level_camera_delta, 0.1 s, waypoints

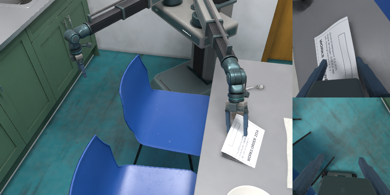R -451 1015 1263, 0 100 0, -49 0 87, 80. L 327 976 740, 2 83 -55, -76 37 53, 65. Camera 1756, -5 71 71, 100 7 0

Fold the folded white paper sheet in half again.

R500499501500500500500 L500500500500500499515
